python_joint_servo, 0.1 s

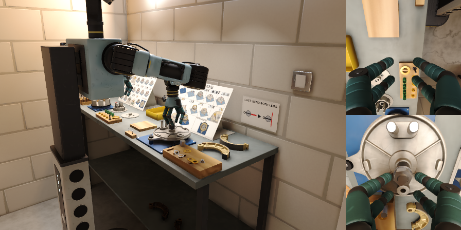R joints 75 22 -95 99 73 -87 75, 414 -45 107, 0 -9 -100, 100 6 0, 37, tips 18 -26 131, 19 27 131, -19 26 131, -19 -27 131. L joints 82 99 -89 140 -95 85 -137, 303 335 200, -1 0 -100, -100 -3 1, 32, tips 19 24 131, 19 -24 131, -19 -24 131, -19 23 131. Torso joints 812. Base. Camera -319 -1090 527, 55 79 -29, 82 -57 0
right.servo_j([1.308, 0.390, -1.662, 1.727, 1.276, -1.511, 1.313])
right.gripper.move(0.037)
right.move_thumb(0.018, -0.026, 0.131)
right.move_index(0.019, 0.027, 0.131)
right.move_middle(-0.019, 0.026, 0.131)
right.move_ring(-0.019, -0.027, 0.131)
left.servo_j([1.432, 1.729, -1.557, 2.444, -1.652, 1.480, -2.397])
left.gripper.move(0.032)
left.move_thumb(0.019, 0.024, 0.131)
left.move_index(0.019, -0.024, 0.131)
left.move_middle(-0.019, -0.024, 0.131)
left.move_ring(-0.019, 0.023, 0.131)
torso.move(0.812)
base.move(0.000, 0.000, 0.000)

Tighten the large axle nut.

right.servo_j([1.365, 0.385, -1.723, 1.731, 1.269, -1.433, 0.635])
right.move_thumb(0.018, -0.027, 0.131)
right.move_middle(-0.019, 0.027, 0.131)
right.move_ring(-0.019, -0.026, 0.131)
left.servo_j([1.431, 1.729, -1.558, 2.444, -1.654, 1.478, -2.397])
left.move_thumb(0.018, 0.024, 0.131)
left.move_ring(-0.019, 0.024, 0.131)
